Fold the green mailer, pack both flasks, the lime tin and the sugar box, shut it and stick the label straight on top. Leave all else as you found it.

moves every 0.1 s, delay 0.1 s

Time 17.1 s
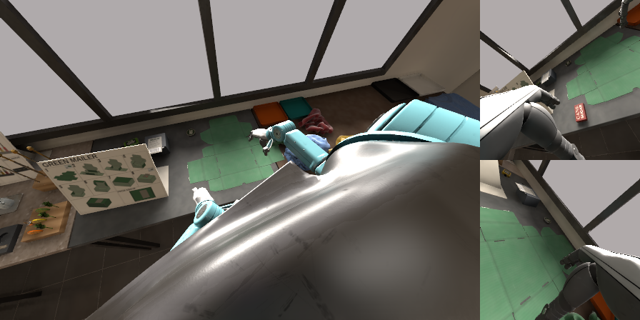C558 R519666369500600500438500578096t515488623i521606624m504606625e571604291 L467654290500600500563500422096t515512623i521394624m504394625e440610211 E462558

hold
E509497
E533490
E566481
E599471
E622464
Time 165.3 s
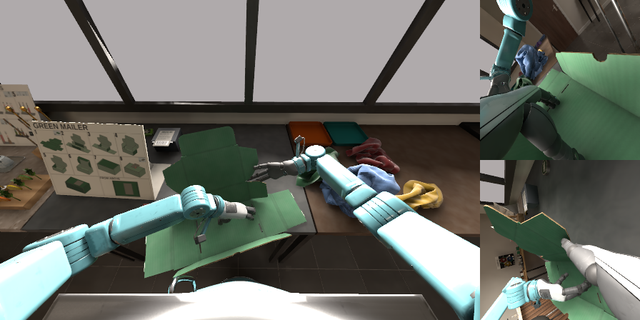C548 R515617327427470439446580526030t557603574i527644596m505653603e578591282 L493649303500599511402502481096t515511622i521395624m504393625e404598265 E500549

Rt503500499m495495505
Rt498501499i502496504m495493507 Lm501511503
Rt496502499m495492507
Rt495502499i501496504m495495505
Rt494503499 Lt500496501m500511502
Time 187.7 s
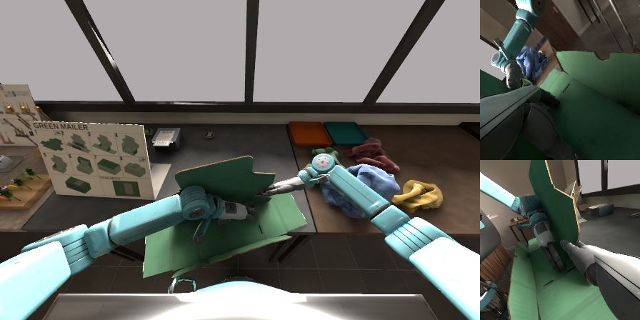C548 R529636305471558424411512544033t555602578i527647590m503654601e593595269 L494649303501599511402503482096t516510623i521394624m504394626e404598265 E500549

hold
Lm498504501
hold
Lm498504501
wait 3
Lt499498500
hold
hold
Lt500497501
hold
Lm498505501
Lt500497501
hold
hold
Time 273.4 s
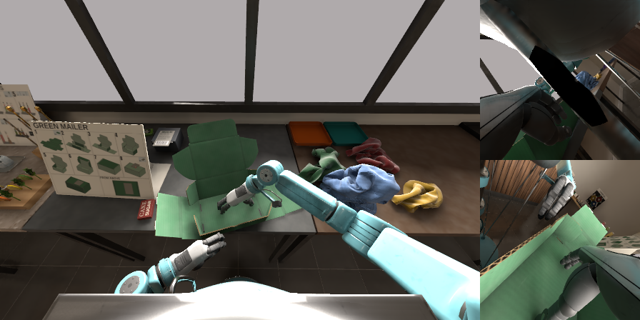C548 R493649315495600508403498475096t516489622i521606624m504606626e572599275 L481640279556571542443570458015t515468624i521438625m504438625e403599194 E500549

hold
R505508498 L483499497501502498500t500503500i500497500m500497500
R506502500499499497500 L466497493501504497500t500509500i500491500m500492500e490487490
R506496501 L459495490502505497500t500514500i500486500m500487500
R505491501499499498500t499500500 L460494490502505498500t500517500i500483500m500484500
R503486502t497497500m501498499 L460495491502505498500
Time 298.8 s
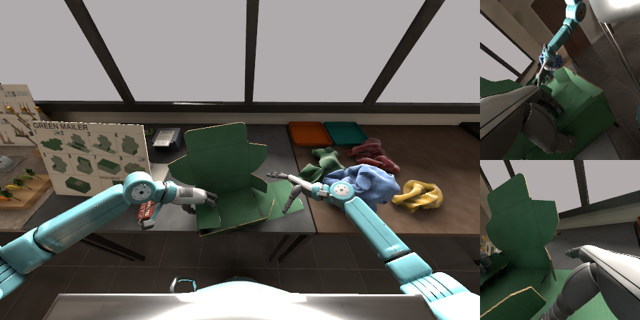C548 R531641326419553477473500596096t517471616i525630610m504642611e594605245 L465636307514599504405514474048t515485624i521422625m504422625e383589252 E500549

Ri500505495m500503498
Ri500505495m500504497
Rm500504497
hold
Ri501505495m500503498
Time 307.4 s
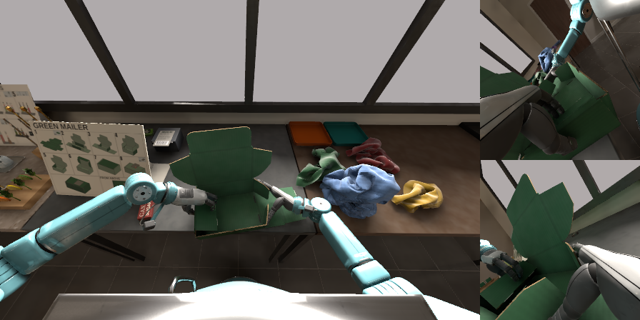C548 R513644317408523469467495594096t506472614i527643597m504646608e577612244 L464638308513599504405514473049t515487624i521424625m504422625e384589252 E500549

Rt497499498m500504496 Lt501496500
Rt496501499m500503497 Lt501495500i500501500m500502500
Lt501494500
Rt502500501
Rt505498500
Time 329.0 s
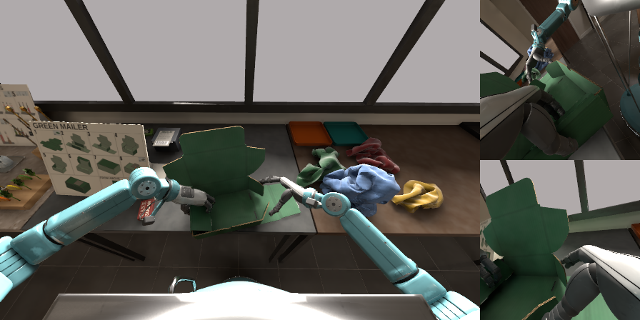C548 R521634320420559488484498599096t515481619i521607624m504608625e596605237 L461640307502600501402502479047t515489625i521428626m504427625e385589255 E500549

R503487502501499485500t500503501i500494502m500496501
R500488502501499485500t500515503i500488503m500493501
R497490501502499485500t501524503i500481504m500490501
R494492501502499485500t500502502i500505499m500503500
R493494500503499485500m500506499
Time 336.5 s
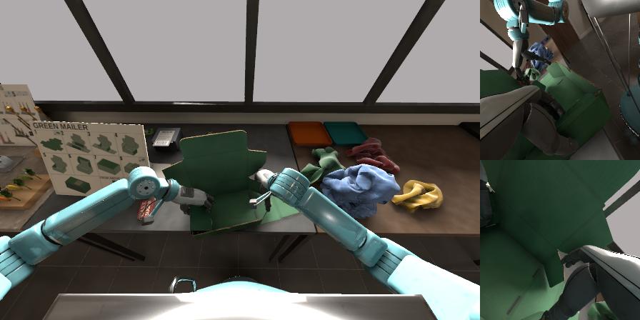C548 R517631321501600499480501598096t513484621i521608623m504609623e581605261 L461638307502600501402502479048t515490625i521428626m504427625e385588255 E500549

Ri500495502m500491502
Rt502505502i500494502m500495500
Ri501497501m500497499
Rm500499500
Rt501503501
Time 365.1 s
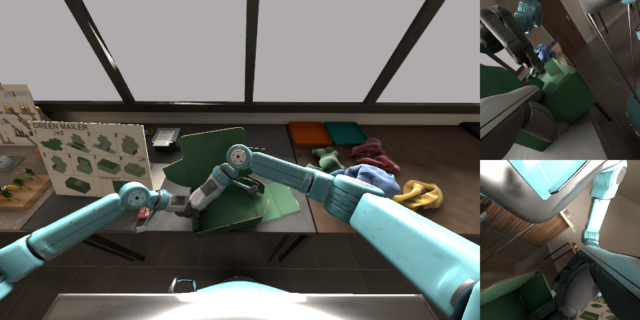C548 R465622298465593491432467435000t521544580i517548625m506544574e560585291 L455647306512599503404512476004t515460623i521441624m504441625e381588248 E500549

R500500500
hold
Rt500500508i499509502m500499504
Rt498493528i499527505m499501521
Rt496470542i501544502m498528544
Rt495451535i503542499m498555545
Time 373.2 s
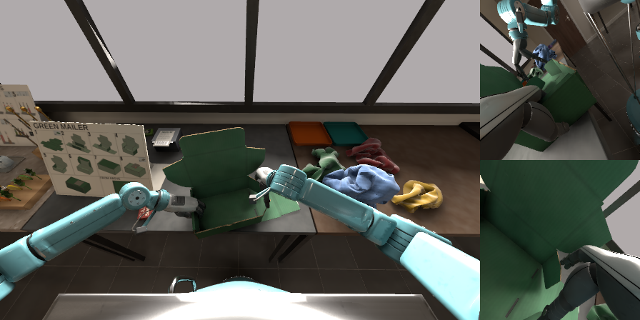C548 R517631324501600499480502598096t513486622i521603625m504606626e587596271 L455647306512599503404512476005t515460623i521440625m503440625e381588248 E500549

Ri500502499m500496499
Rt502505502i500502499m500499500
Rt502515504i499494502m500496501
Rt502527504i499486503m500492501
Rt502535503i499481503m500489501
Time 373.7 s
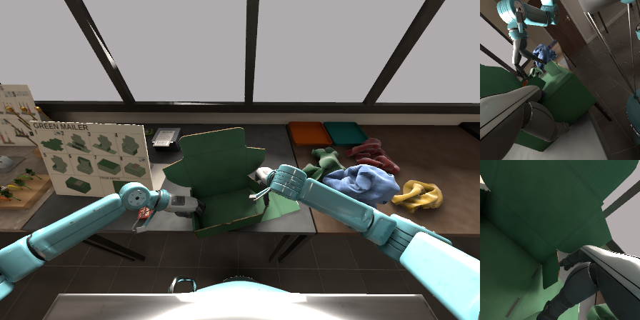C548 R517631324501600498480502598088t514496625i521598627m504600626e587596271 L455647306512599503404512476005t515460623i521440625m503440625e381588248 E500549

Rt501531501i500484502
Rt501524498i500489501m500494500
Rt502512496i500493499m500495499
Rt501500498i500496498m500497499
Rt500495500i500499498m500499500
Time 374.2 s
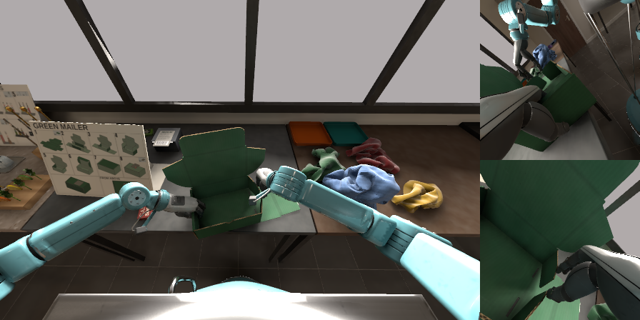C548 R517632324501600499481501598036t516531625i520577629m504588626e588596270 L455647306512599503404512476005t515460623i521440625m503440625e381588248 E500549

Rt500491501i500504499m500502500
Rt499490500i501497498m500487500 Lt501492497
Rt499488499i501501497m500491500
Rt499485499i501507497m500499500
Rt500483499i501517498m500511500
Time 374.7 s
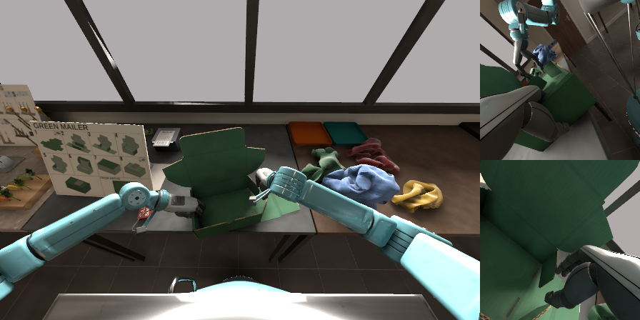C548 R517632324501600499481501598043t515520625i521576626m504579626e588596270 L455647306512599503404512476005t515460623i521440625m503440625e381588248 E500549

Rt500482500i501520499m500516500
Rt500485500i501521499m500514500
Ri500512500
Ri499501501
Rt500498499
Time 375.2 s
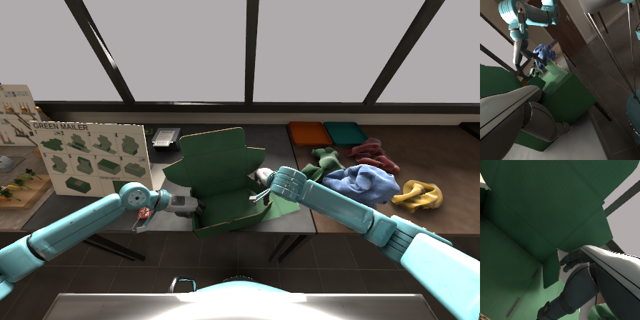C548 R517632324501600499481501598089t515497625i522604624m504597626e588596270 L455647306512599503404512476005t515460623i521440625m503440625e381588248 E500549

Rt500498499i500495501
Rt500499500i500496501
hold
Rt500501500
Rt500501500
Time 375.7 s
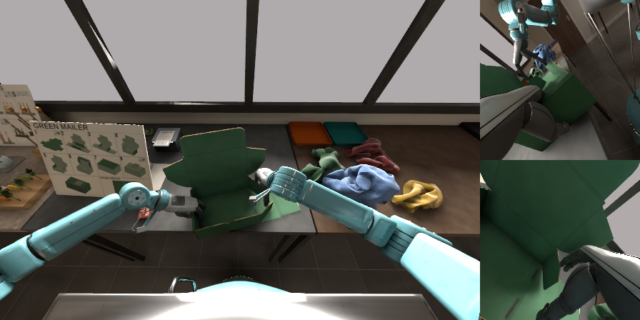C548 R517632324501600499481501598088t515495625i521598625m504598626e588596270 L455647306512599503404512476005t515460623i521440625m503440625e381588248 E500549

hold
hold
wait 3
R499501502500507500500t500501500m500499500
R499502504500514500500t500507500i501500500m500494500 Lt500492498m501505498
R499503506501517500500t500511500i500501500m500489500
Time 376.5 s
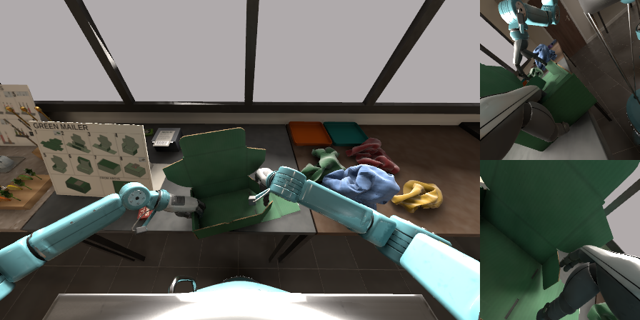C548 R517632324501600499484501599087t515496625i521597626m504598626e586597270 L455647306512599503404512476005t515460623i521440625m503440625e381588248 E500549

R499503506501517500500t500511500m500489500e484505503
R498503506500516500500t500510500m500488500
R498503506500516500500t500504500i500495500m500499499
R498503506501517500500t501516499i500484501m500496499
R498503506501517500500t500501500i500497500m500497500
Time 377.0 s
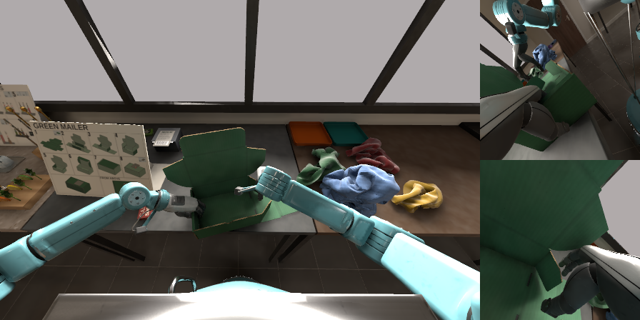C548 R516634327500600500518500598065t515510625i521595626m504584625e575601272 L455647306512599503404512476005t515460624i521440625m504440625e381588248 E500549

R498503505500516500500t500502499i500496499
R498504504500516500500t499496500i500495499
R498503504500517500500i500490500
R498503505500517499500t500508499i500496500m500497499
R498502505500516499500t501520497i500492500m500493499
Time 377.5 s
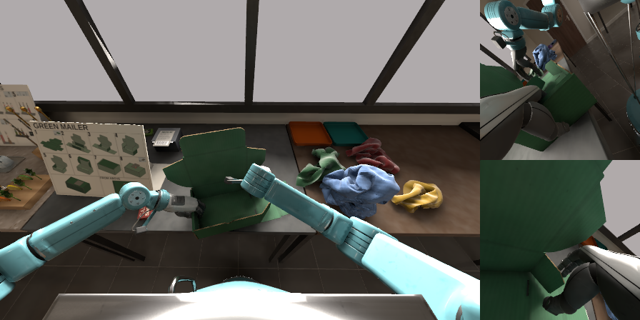C548 R515635329500600500544500590054t515513624i521584625m504581626e567602272 L455647306512599503404512476005t515460624i521440625m504440625e381588248 E500549

R498502505500516500500t500501500i500499500m500499500e482499505
R497503504500516500500t500493501i500498500m500502501
R497504504500516500500
R498502503500510500500
Rm500501500
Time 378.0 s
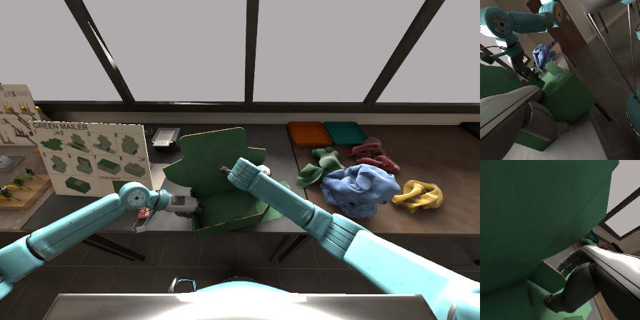C548 R514637332500600499570501571050t515515624i521580626m504579626e555602274 L455647306512599503404512476005t515460624i521440625m504440625e381588248 E500549

hold
hold
Rt500503500i500497500m500496500
Rt500505500i500495500m500494500
Rt500505500i500495500
Rt500505500i500495500m500494500
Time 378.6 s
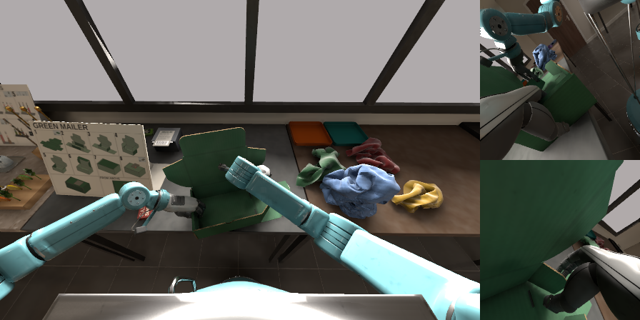C548 R514637332500600499571500571045t515517625i521577626m504576626e555602274 L455647306512599503404512476005t515460624i521440625m504440625e381588248 E500549

Rt500504500i500494500m500494500
Rt500504500i500494500m500494500
Rt500504500i500494500m500494500
Rt500505500i500494500m500494500
Rt499505500i500494500m500494500
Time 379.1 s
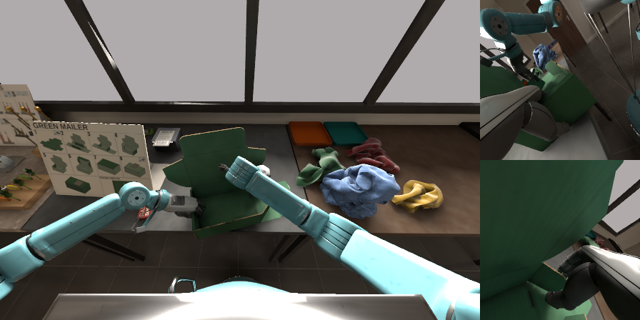C548 R514637332500600499571500571029t516523625i521567626m504566626e555602274 L455647306512599503404512476005t515460624i521440625m504440625e381588248 E500549

Rt499505500i500494500m500494500
Rt500505500i500494500m500494500
Rt500506500i500494500m500494500
Rt500506500i500494500m500494500
Rt500506500i500494500m500493500
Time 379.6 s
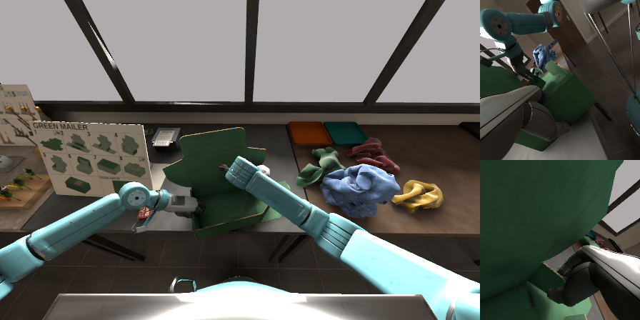C548 R514637332500600499571500571014t515530625i521559626m504559626e555602274 L455647306512599503404512476005t515460624i521440625m504440625e381588248 E500549

Rt500506500i500494500m500493499
Rt500506500i500493500m500494499
Rt500506499 Lt501492497m500505498
Rm500499499
Rt501510496i499493497m500496498
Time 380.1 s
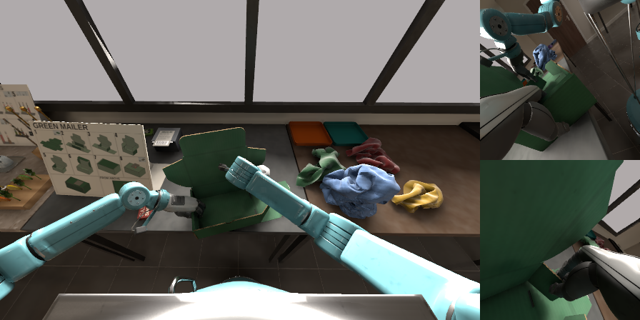C548 R514637332500600499571500571000t515537625i521552626m504552626e555602274 L455647306512599503404512476005t515460624i521440625m504440625e381588248 E500549

Rt502519492i499487494m500493496
Rt503526488i498482491m501490495
Rt503525489m501491495
R500501500
R500503500501500500500i497484492
R501504498503500501500
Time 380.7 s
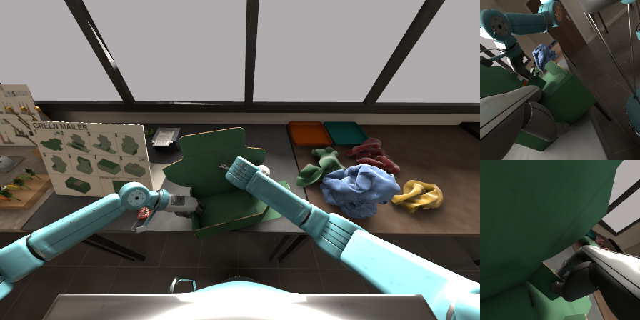C548 R514637332500600500571500571000t516539624i522550625m505551625e556602274 L455647306512599503404512476005t515460624i521440625m504440625e381588248 E500549

R501504496505500501500
R501505495506500501500
R501505495507500502500
hold
hold
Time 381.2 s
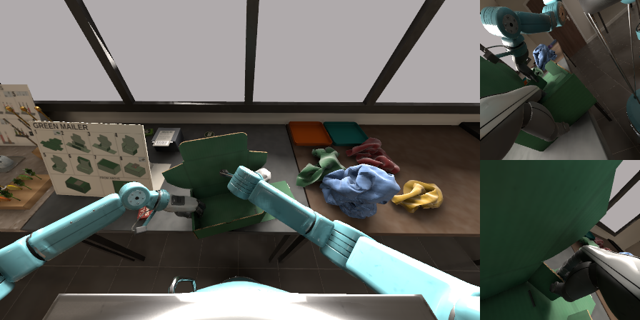C548 R514638331497599510571495570000t516539624i521551625m505551625e559604270 L455647306512599503404512476005t515460624i521440625m504440625e381588248 E500549

hold
L499501500501499497500
R500503500 L499502500502498493500
L499503500502499491500
L499504500502500491500
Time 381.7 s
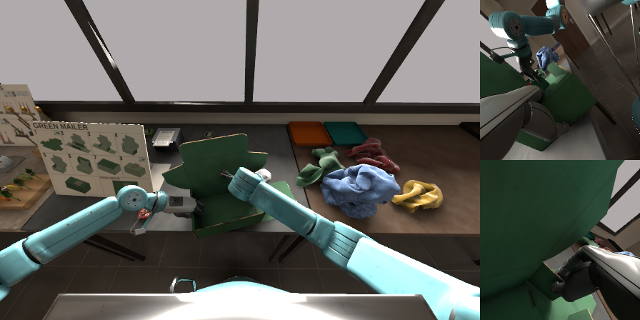C548 R514638331497599510571495570000t515539624i521551625m505551625e559604270 L455647306520598505405521475005t515460624i521440625m504440625e380588246 E500549

L499505500501500494500e499501496
L500507500
L499508500
L499509501
hold
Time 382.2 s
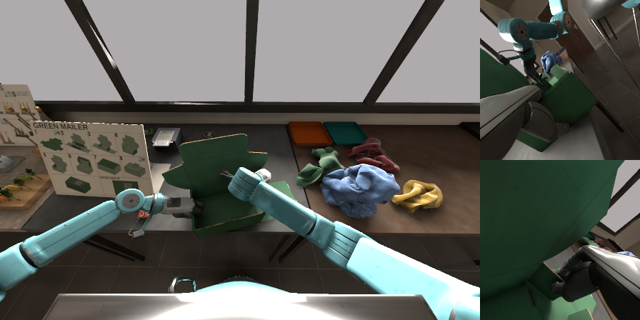C548 R514638331497599510571495570000t516539624i521551625m505551625e559604270 L455648306524597506406525475005t515461624i521440625m504441625e380588245 E500549

Li500505499m500503499
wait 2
L498511500
L498512501
L498512500500500499500
hold
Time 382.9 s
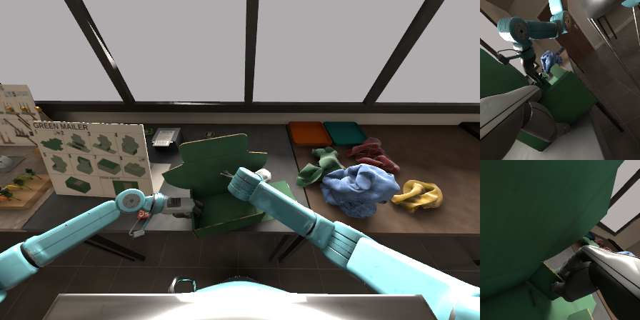C548 R514638331497599510571495570000t516539624i521551625m505551625e558604270 L455648307524597507406525475005t515461624i521441625m504441625e380588245 E500549

L498511500
hold
hold
L498512500
L498513500
L498513500
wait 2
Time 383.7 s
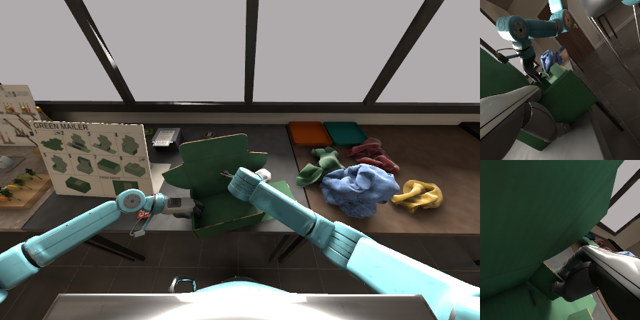C548 R514638331497599510571495570000t516539624i521551625m505551625e558604270 L455649307523597507406524475005t515461624i521441625m504441625e380588245 E500549

Lt501492497i499503498m500502499
Lt501494498i499502499
Lt501495498
Lt500496499i500501500m500501500
hold
Lt500497500
Li500501500
hold
Lt500498500
L499512500t500499500i500501500m500501500
L500511500t500501500i500500499m500499500
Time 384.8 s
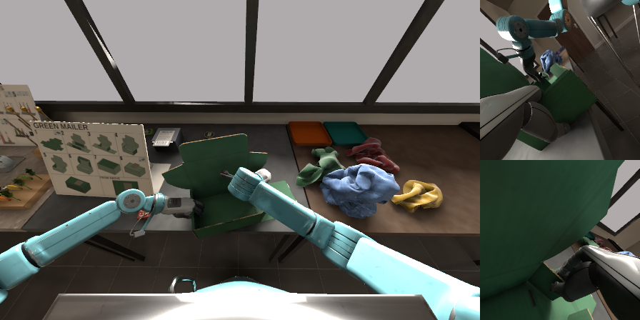C548 R514638331497599510571495570000t516539624i521551625m505551625e559604270 L455649307523597507406524475006t515461623i521439625m504440625e380588245 E500549

L500510499t500502500i500499500m500498500
L499509499t500503500i500498500m500498500
Lt500504500i500497500m500497499
L499508499t500509501i500494500m500495500
Lt500514502i500492500m500494500
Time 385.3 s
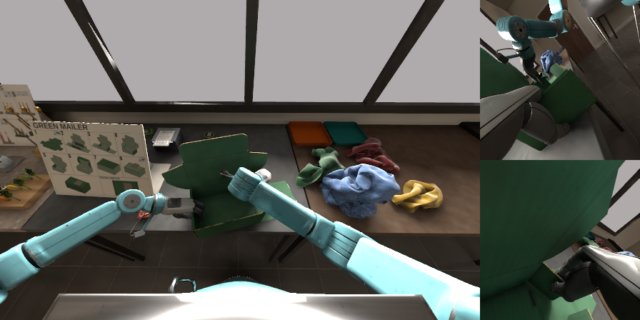C548 R514638331497599510571495570000t516539624i521551625m505551625e559604270 L455649306524597507407525475010t515462622i521436625m504437625e380588245 E500549

Lt500517502i500492500
Lt500519503i500493500
L498506498t500521503
L498505498t500522504i500498501
L498504499t500509503i500501500m500501500
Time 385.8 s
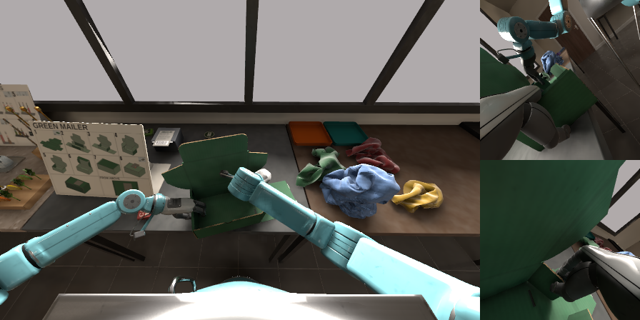C548 R514638331497599510571495570000t515539624i521551625m505551625e559604270 L455649306525597507407526475024t516468622i521425625m504432625e380588245 E500549

L498504499t500497501i500507499m500503499
L498503499t501488497i500512497m500506498
L499502500t501486496i500512498m501506498
L500500500t499511502i500501501m500497501
L500499500t499516504i500496503
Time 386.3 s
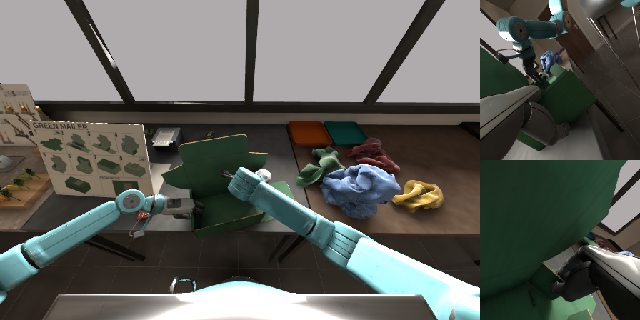C548 R514638331497599510571495570000t515539624i521550625m505551625e559604270 L455649306524597506407525475011t516462621i521436624m504437624e380588245 E500549

L500498500t499518504i500494503
L499498500
L499499500t499511502i500499500
L499499500i500501499
L500499500
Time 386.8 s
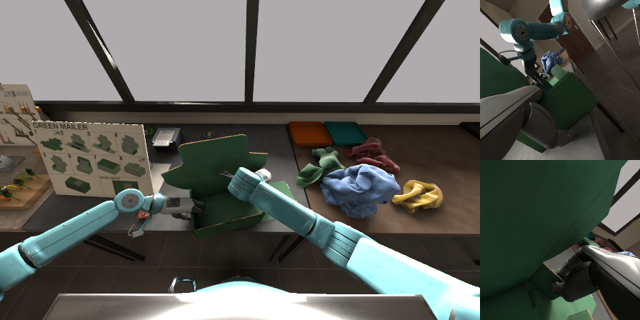C548 R514638331497599510571495570000t515539624i521550625m505551625e559604270 L455647306525597507407526475031t515477625i521431626m504432625e380587244 E500549

hold
Lt500502500
Lt500501499
Rt503519493i499488495m500493496 Lt500500499
Rt501506498i500496499m500497499 Lt501499499
Rt500499500i500501500m500501500 Lt501497500
Rt500499500i499501500m500501500 Lt500496500
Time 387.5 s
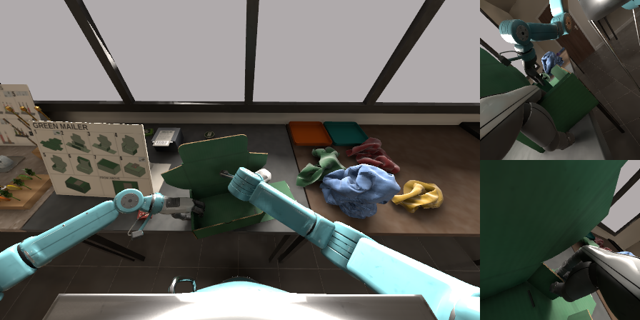C548 R514638331497599510571495570000t516538624i522551626m505551625e559604270 L455647306525597507407526475032t515479624i521431625m504432625e380587244 E500549

Rt500499500i500502500m500502500
Rt500498500i500502500m500503500
Rt500495500i500510501m500508500 Lt500499500
Rt500489500i499514500m500513500
Rt500485500i499517500m500516500
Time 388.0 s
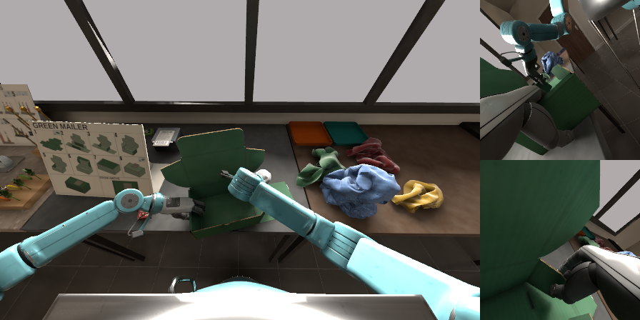C548 R514639331497599510571495570009t515534624i522557626m505557625e559604270 L455647306525597507407526475029t515475624i521431625m504431625e380587244 E500549

Rt500486500i499514499m500514500
Rt500492500m499509500
hold
hold
Lm501501500
hold
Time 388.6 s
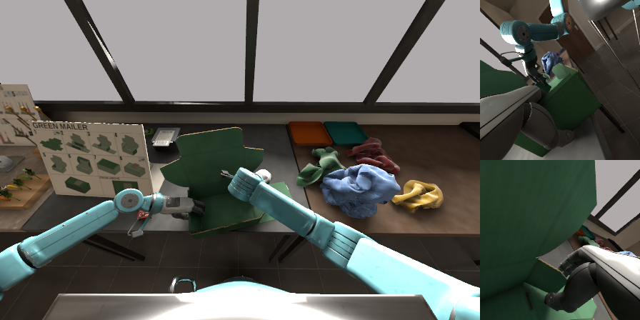C548 R514639331497599510571495570040t515519624i521574625m504574625e559604270 L455647306525597507407526475029t515475625i521431625m504431625e380587244 E500549

hold
R502494500498494499500 L500498500500500502500
R503489500496488498500 L500495500499500504500
R505487500495486498500 L501493500499500504500
R504488499495485498500e516492508 L502493500499500504500m499501499
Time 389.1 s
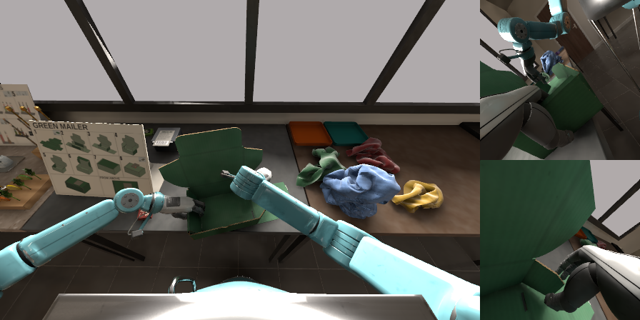C548 R515636331498600507565496576040t515519624i521574625m504574625e561604271 L455646306522597506406523475029t515475625i521431625m505431626e379586245 E500549

R505488496496485499500 L502493500499500504500t500499500
R506489493498486501500 L502493500499500504500
R507490490500486504500 L502493500499500504500t500498500
R508491488501485505500 L501493501499500505500
R508491487501485505500 L501494501498500505500t501497499
